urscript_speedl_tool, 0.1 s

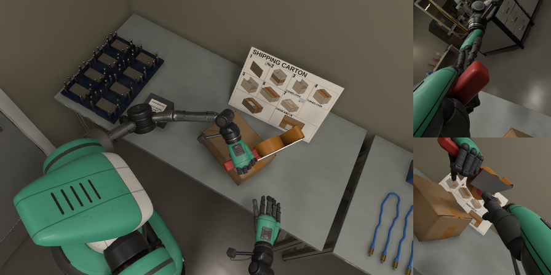R 286 1135 224, 14 81 57, 20 -59 78, 0, tips 55 104 75, 22 107 124, 4 112 124, -13 110 121, -32 105 102. L 214 1098 370, 29 94 -21, -33 30 90, 44, tips -25 20 107, 20 -39 65, 5 -37 67, -9 -30 66, -19 -32 88. Base. Camera 2122, 7 91 42, 100 -8 0

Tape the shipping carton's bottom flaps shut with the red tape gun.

speedl(in_tool([0.000, 0.000, 0.000, 0.00, 0.00, 0.00]), a=5) # right
rq_move(255) # right
set_thumb([0.000, 0.000, 0.000]) # right
set_index([0.000, 0.000, 0.000]) # right
set_middle([0.000, 0.000, 0.000]) # right
set_ring([0.000, 0.000, 0.000]) # right
set_little([0.000, 0.000, 0.000]) # right
speedl(in_tool([-0.035, -0.048, -0.026, 0.17, 0.04, -0.50]), a=5) # left
rq_move(135) # left
set_thumb([0.000, 0.000, 0.000]) # left
set_index([0.000, 0.000, 0.000]) # left
set_middle([0.000, 0.000, 0.000]) # left
set_ring([0.000, 0.000, 0.000]) # left
set_little([0.000, 0.000, 0.000]) # left
set_base([0.000, 0.000, 0.00])
